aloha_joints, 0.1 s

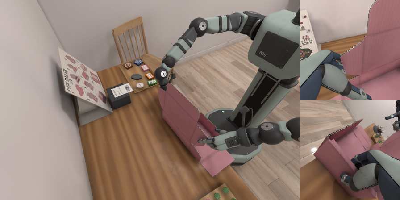R joints 100 15 31 53 -6 -57 -97, 592 -112 845, 1 0 -100, -11 99 0, 10, tips 16 31 102, 19 54 104, 3 53 105, -10 54 101. L joints 105 52 63 98 20 3 -23, 602 151 952, 7 -67 -74, -100 -9 -1, 57, tips 12 11 103, 13 -82 106, 5 -36 62, -8 -34 55. Torso joints 705. Base. Camera 907 317 1528, -25 -60 -76, -89 45 -6
[1.837, 0.910, 1.094, 1.718, 0.355, 0.054, -0.410, 0.71, 0.012, 0.011, 0.103, 0.013, -0.082, 0.106, 0.005, -0.036, 0.062, -0.008, -0.034, 0.055, 1.750, 0.255, 0.538, 0.933, -0.111, -0.988, -1.702, 0.12, 0.016, 0.031, 0.102, 0.019, 0.054, 0.104, 0.003, 0.053, 0.105, -0.010, 0.054, 0.101, 0.705, 0.000, 0.000, 0.000]

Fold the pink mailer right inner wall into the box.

[1.837, 0.909, 1.093, 1.718, 0.355, 0.054, -0.411, 0.72, 0.013, 0.010, 0.104, 0.013, -0.085, 0.105, 0.005, -0.037, 0.062, -0.008, -0.034, 0.055, 1.750, 0.254, 0.538, 0.932, -0.111, -0.988, -1.701, 0.15, 0.016, 0.031, 0.101, 0.019, 0.055, 0.104, 0.003, 0.055, 0.104, -0.010, 0.056, 0.101, 0.705, 0.000, 0.000, 0.000]
